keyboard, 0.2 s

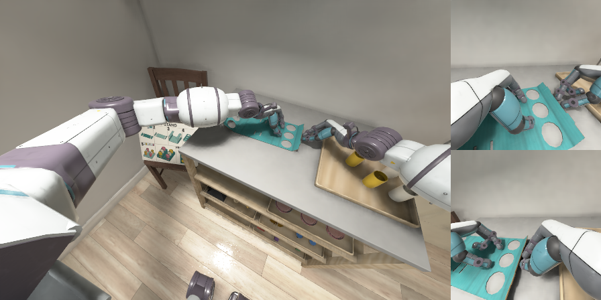R 374 508 477, -60 75 28, 43 0 90, 0, tips 21 46 153, 24 70 154, 9 54 93. L 269 514 532, 53 80 -27, -46 1 -89, 23, tips 23 -28 153, 22 -88 155, 9 -55 93. Base. Head 22 52. Camera 1376, 0 79 62, 100 0 0

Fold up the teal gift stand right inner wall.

R> a10 r5 w4 k1 l1
